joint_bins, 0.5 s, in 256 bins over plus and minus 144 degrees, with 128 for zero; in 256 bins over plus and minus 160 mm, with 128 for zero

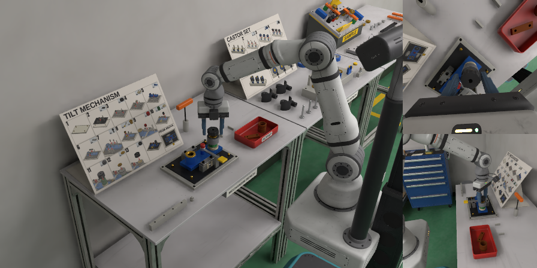R joints -15 16 105 0 58 -117, 526 126 114, 0 0 -100, -75 -66 0, 52. Torso joints 404. Camera -320 1263 1081, 51 -64 -57, -78 -62 0

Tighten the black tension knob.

128 128 128 128 128 120 67 128
